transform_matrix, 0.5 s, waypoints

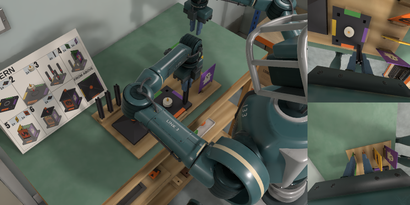R 554 -276 191, 0 0 -100, -100 1 0, 22. L 408 -55 134, -1 0 -100, -1 -100 0, 16. Base. Camera -59 594 1050, 43 -44 -79, -72 -70 -1
right matrix: -0.007 -1.000 0.004 0.554 -1.000 0.007 0.001 -0.276 -0.001 -0.004 -1.000 0.191; gripper: 0.022
left matrix: 1.000 -0.006 -0.007 0.408 -0.006 -1.000 -0.004 -0.055 -0.007 0.004 -1.000 0.134; gripper: 0.016
base: 0.000 0.000 0.000

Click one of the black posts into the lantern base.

left matrix: 1.000 -0.007 -0.007 0.408 -0.007 -1.000 -0.004 -0.055 -0.007 0.004 -1.000 0.120; gripper: 0.000
